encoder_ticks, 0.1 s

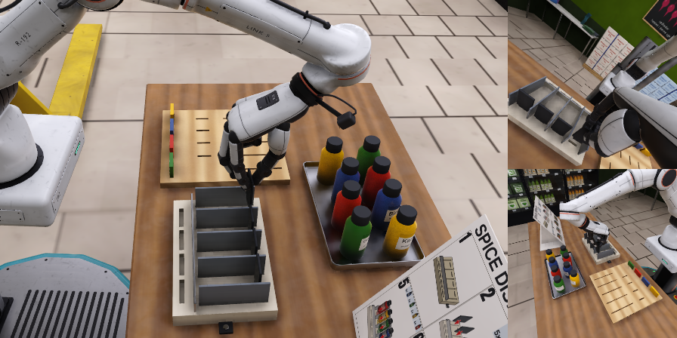R joints 4 41 70 -62 140 114, 574 -81 973, -7 0 -100, -99 -14 6, 0, tips 21 54 176, 34 74 178, 9 75 177, -14 61 79, -31 60 72. Torso joints 505. Base. Camera 534 -839 1644, 5 76 -65, 100 -1 6
2090,2515,2843,1347,3643,3348,0,21,54,176,34,74,178,9,75,177,-14,61,79,-31,60,72,505,0,0,2048

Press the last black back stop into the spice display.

2087,2520,2858,1377,3598,3383,0,24,79,166,30,59,172,8,65,172,-15,61,79,-30,59,72,505,0,0,2048
